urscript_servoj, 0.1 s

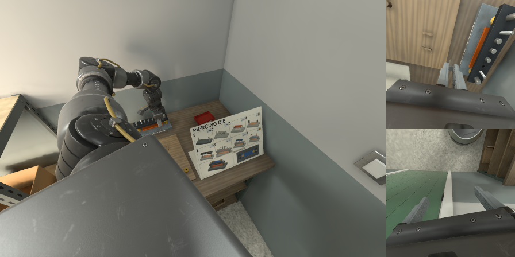R joints 120 43 -113 103 -84 21 147, 512 -342 439, 0 0 -100, 0 100 0, 110. L joints 51 81 -81 75 -60 2 69, 337 689 143, 0 0 -100, 26 97 0, 11. Torso joints 938. Base. Head 52 48. Camera 99 62 803, 42 53 -74, 78 -62 0
servoj([2.0971, 0.7569, -1.9668, 1.8023, -1.4650, 0.3604, 2.5599]) # right
rq_move(0) # right
servoj([0.8932, 1.4206, -1.4111, 1.3106, -1.0504, 0.0377, 1.2040]) # left
rq_move(229) # left
set_torso([0.938])
set_base([0.000, 0.000, 0.0000])
set_head([0.9007, 0.8341])

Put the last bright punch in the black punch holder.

servoj([2.0979, 0.7555, -1.9670, 1.7996, -1.4662, 0.3622, 2.5580]) # right
servoj([1.0281, 1.3360, -1.5186, 0.9921, -1.0977, 0.1450, 1.0028]) # left
rq_move(255) # left
set_base([0.000, 0.000, -0.0003])
